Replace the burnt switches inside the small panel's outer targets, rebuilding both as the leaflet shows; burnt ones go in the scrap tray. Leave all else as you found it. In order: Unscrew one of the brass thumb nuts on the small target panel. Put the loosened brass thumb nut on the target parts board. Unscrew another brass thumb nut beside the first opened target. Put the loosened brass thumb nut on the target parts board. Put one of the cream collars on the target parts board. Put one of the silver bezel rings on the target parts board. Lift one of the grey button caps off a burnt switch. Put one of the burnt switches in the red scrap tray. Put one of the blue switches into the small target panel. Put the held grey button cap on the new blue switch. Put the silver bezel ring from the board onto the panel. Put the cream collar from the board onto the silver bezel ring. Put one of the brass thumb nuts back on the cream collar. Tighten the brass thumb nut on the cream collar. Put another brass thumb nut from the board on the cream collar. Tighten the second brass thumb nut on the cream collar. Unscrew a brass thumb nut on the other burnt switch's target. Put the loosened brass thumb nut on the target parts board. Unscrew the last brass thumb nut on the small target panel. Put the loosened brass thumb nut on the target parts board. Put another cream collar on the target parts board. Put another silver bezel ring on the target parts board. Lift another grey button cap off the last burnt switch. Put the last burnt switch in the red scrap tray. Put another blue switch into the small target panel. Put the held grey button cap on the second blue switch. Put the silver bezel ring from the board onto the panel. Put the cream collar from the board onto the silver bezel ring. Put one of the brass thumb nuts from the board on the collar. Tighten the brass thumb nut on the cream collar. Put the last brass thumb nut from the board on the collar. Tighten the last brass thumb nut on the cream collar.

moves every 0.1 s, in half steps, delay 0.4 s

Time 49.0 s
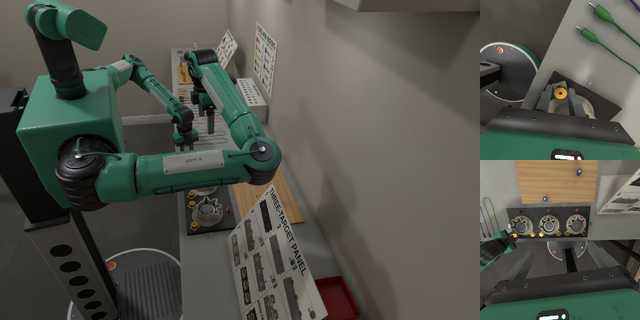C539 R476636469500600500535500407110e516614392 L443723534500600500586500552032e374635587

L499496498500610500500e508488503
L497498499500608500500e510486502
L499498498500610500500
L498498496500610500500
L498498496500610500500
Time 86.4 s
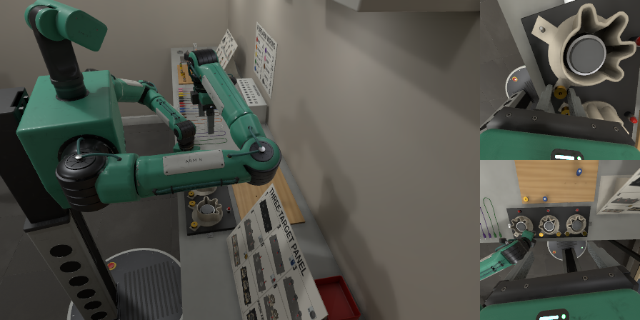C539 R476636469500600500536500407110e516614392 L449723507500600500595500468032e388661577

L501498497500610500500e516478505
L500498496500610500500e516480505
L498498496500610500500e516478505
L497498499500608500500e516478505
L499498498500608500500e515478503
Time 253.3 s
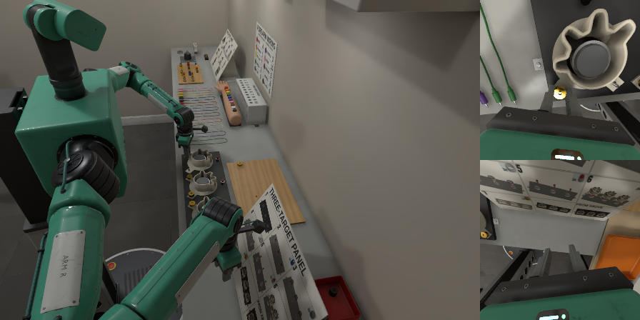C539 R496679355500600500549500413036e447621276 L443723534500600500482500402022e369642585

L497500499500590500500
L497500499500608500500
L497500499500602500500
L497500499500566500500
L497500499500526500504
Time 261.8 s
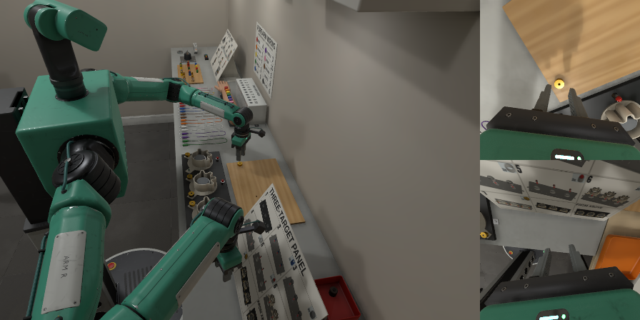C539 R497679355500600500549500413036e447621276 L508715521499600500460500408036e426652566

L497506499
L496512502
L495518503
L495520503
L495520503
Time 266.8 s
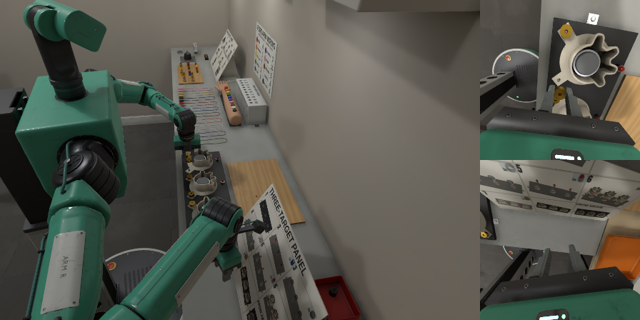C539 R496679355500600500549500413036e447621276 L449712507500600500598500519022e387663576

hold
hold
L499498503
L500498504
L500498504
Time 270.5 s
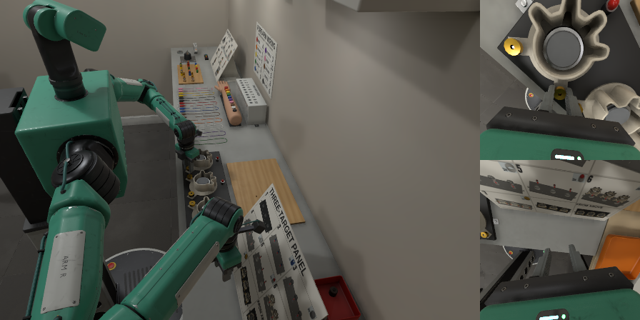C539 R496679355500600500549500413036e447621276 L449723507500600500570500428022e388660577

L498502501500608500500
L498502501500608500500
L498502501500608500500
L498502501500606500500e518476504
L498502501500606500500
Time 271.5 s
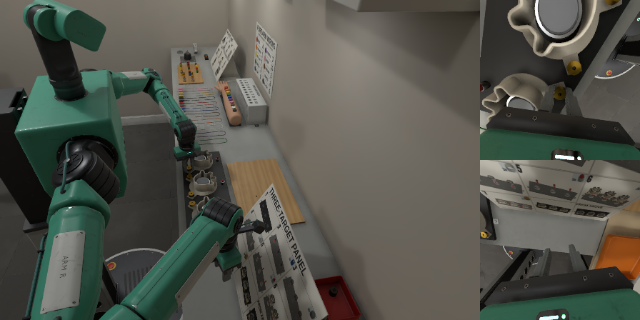C539 R496679355500600500549500413036e447621276 L449723507500600500407500463022e395648581

L501502502500608500500e519476501
L501502502500608500500e516478501
L501502502500608500500e516478501
L501502502500606500500e517478502
L501502502500606500500e518478500
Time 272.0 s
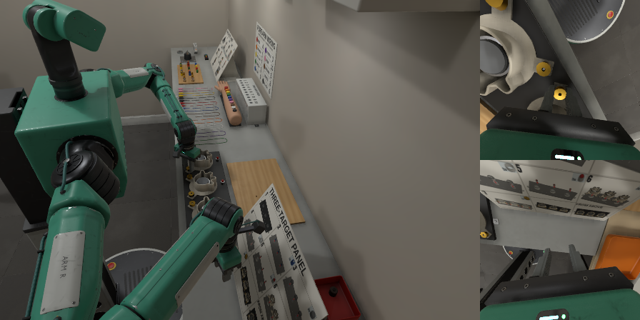C539 R496679355500600500549500413036e447621276 L448723507500600500424500564022e400642582

L501502502500606500500e518478500
L501502502499606498500e519476497
L501502502500600500500
L501502502500564500500
L501502502499524498500
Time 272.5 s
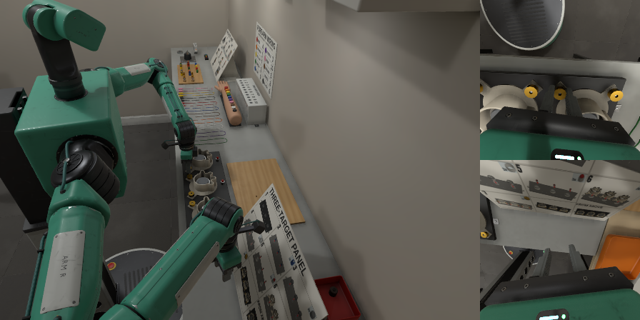C539 R496679355500600500549500413036e447621276 L448723507500600500502500600022e403637582

hold
hold
L500500500500500500514
L500500500500500500510
hold
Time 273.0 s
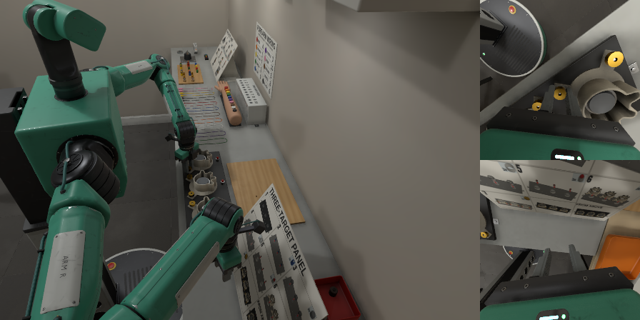C539 R496679355500600500549500413036e447621276 L448723508500600500556500583022e406632582

hold
hold
hold
L498498501
hold
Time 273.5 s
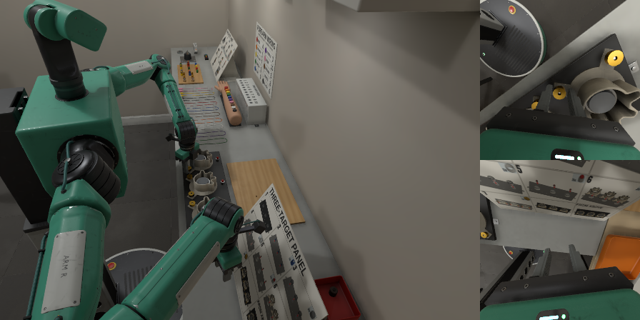C539 R497679355500600500549500413036e447621276 L449724508500600500556500583032e407632582

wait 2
L497498499499456498500
L496500500499412498500
L496500502500396500500
L498498501500396500500
L500498500500394500500
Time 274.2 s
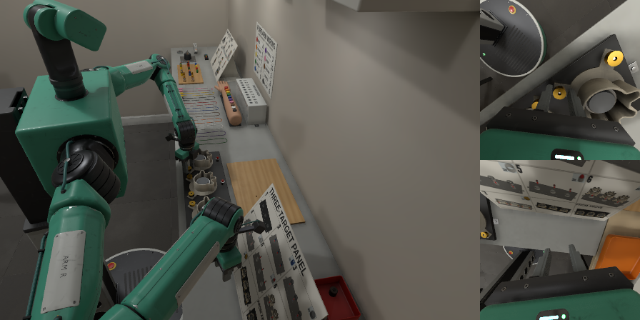C539 R496679355500600500549500413036e447621276 L449723507500600500553500585032e407632582

L499498498500394500500e490518498
L500498500500394500500e493518499
Re503500501 L500498500500394500500e490520498
L497500499500394500500e487522498
L498500501500396500500
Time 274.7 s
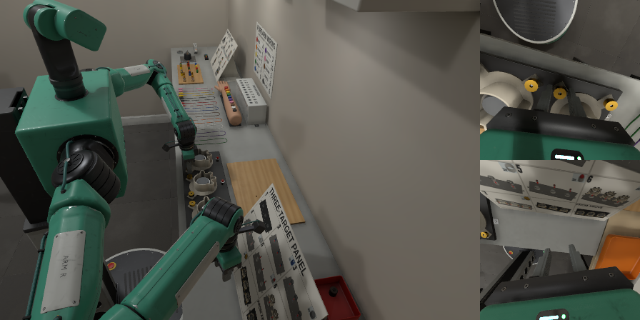C539 R496679355500600500549500413036e447621276 L449723507500600500461500592032e402639582

L498500501500394500500
L498500501500394500500
L497500499500394500500
L498500501500396500500
L498498501500394500500e491518496
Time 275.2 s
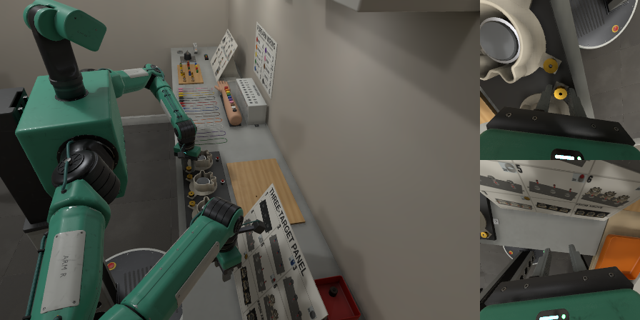C539 R496679355500600500549500413036e447621276 L449723507500600500400500508032e397645581

L498498501500394500500e494516497
L497498499500394500500e491518496
L498500501500394500500
L496500502500396500500
L496500502500396500500
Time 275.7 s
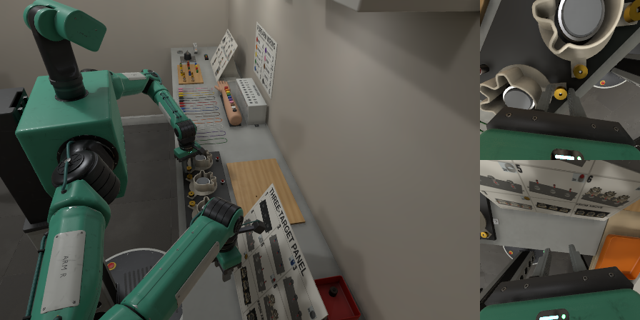C539 R496679355500600500549500413036e447621276 L449723507500600500430500428032e394650581

L497500499500394500500
L497500499500394500500e491520491
L497500499500394500500e491518491
L498498501500394500500e489520492
L498500501500394500500e488524490
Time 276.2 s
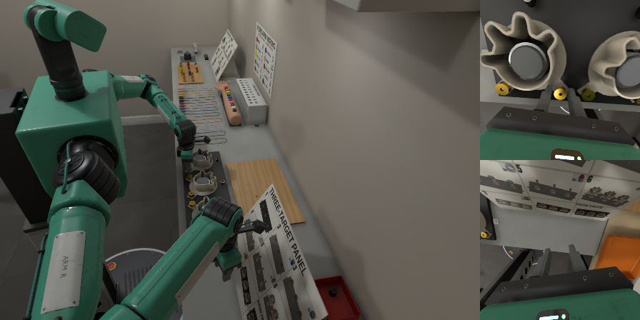C539 R496679355500600500549500413036e447621276 L449723508500600500521500402032e391655579

L499498498502394499500e487524489
L497498499502394499500e487524489
L498500501500404500500
L498500501500440500500
L500498500499476498500
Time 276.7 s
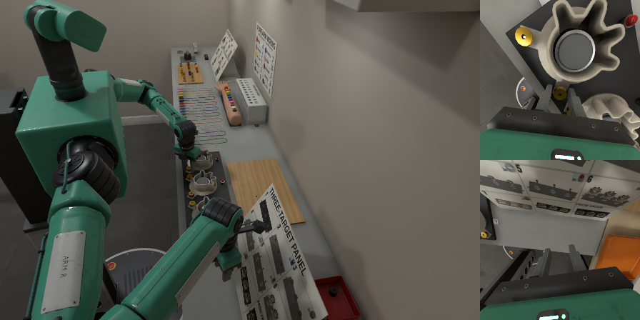C539 R496679355500600500549500413036e447621276 L449723508500600500596500473032e387663576

hold
hold
L498500501500502500468
hold
hold
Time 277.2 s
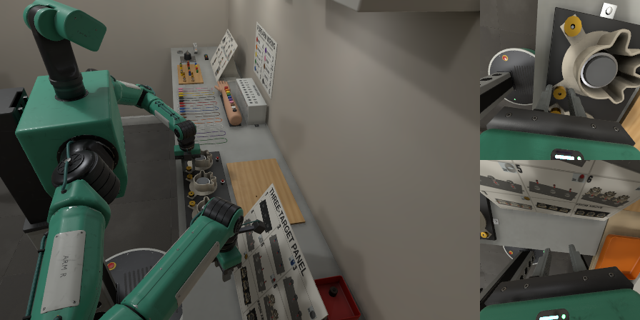C539 R496679355500600500549500413036e447621276 L449723507500600500598500520032e385666575

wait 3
L498498501502544499500
L498500501502586499500
L500500500500604500500
L500500500500606500500e518472513
L500498500500608500500
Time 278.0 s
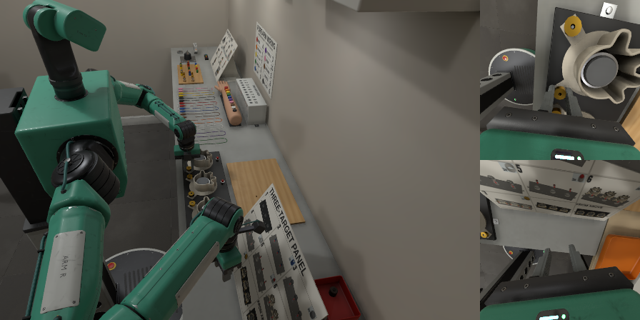C539 R496679355500600500549500413036e447621276 L449723507500600500598500519022e385666575

L498498501500606500500
L498498501500606500500
L498498501500606500500
L500498500500606500500e518474509
L500498500500606500500
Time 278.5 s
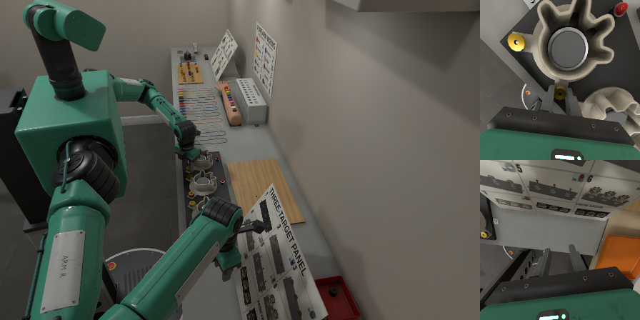C539 R496679355500600500549500413036e447621276 L449723507500600500569500428022e389659578

L500498500500604500500
L500498500500604500500
L500498500500604500500
L500498500500606500500e516476505
L500498500500608500500e519474506
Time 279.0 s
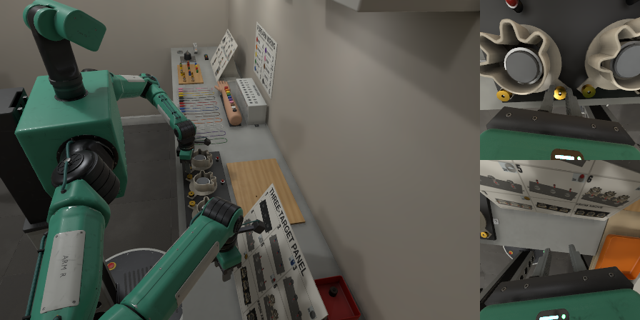C539 R496679355500600500549500413036e447621276 L449723507500600500488500401022e392654580

L500498500500606500500e516476505
L500498500500604500500e515478503
L498498501500606500500e515478503
L498498501500606500500e515478503
L498498501500606500500
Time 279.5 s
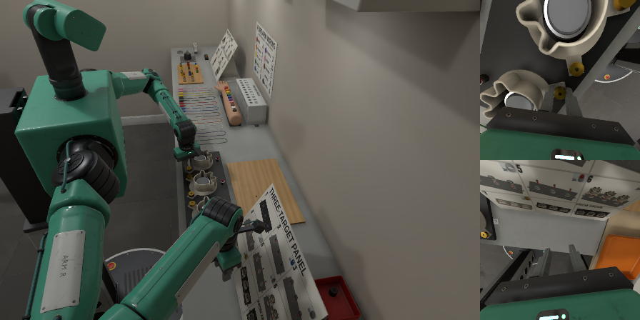C539 R496679355500600500549500413036e447621276 L449723507500600500407500464022e396647581

L498498501500606500500
L498498501500606500500
L498498501500606500500
L498498501500604500500e518474500
L498498501500606500500e521472501
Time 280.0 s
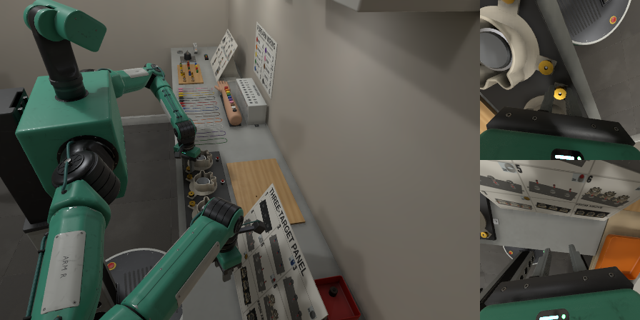C539 R496679355500600500549500413036e447621276 L449723507500600500413500549022e399642582

L498498501500606500500e520474499
L500500500500606500500
L500500500500598500500
L500500500500562500500
hold
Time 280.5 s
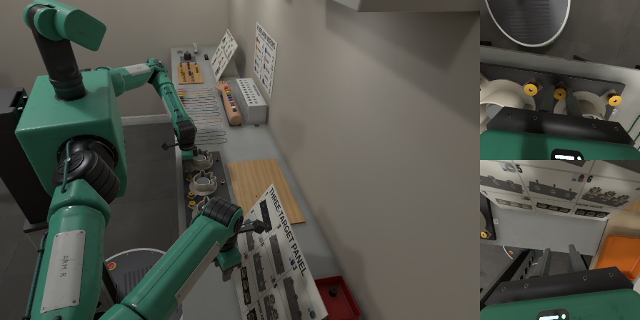C539 R496679355500600500549500413036e447621276 L449723507500600500492500600022e403636582

hold
L500500500500500500500
hold
hold
L500498500500498500515
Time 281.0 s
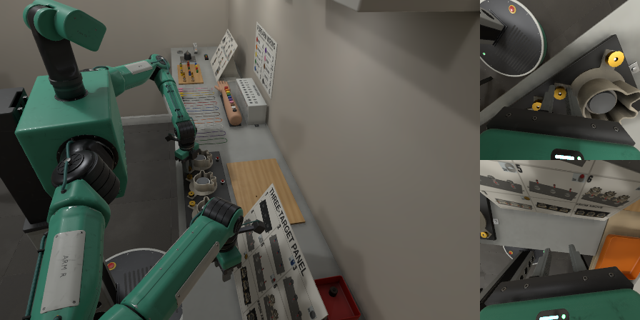C539 R496679355500600500549500413036e447621276 L449723507500600500556500583022e406632582

L498498501500498500510
hold
L498498501
hold
hold
hold
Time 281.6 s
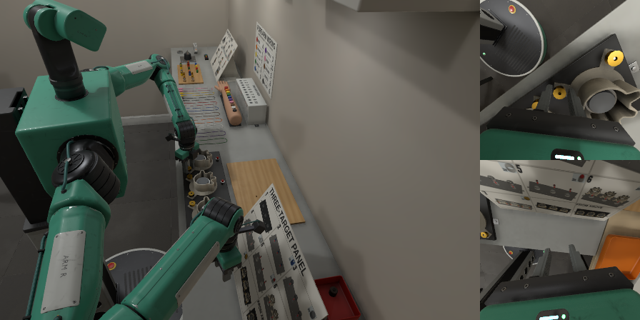C539 R496679355500600500549500413036e447621276 L449723508500600500556500583032e406632582

hold
L497498499500456500500
L497498499500414500500
L496500502500396500500
L498500501500394500500
L498498501502394499500e488518499
L500498500502394499500e490518498
L500498500500394500500e488520499
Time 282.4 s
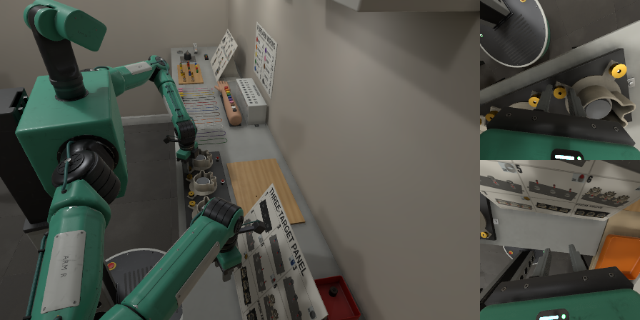C539 R496679355500600500549500413036e447621276 L449723507500600500527500596032e405634582

L497500499500396500500e487522500
L496498500500394500500e486522498
L496500502500394500500e486520498
L498500501500394500500
L498500501500394500500
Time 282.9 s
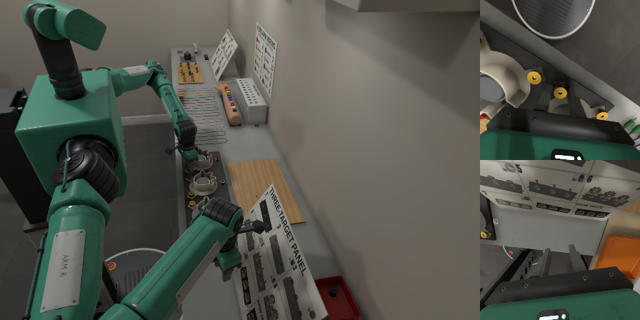C539 R496679355500600500549500413036e447620276 L449723508500600500436500576032e401640582

L498500501502394499500
L498500501502394499500
L497498499500394500500e491518496
L497498499500394500500e489516497
L497500499500392500500e488520495
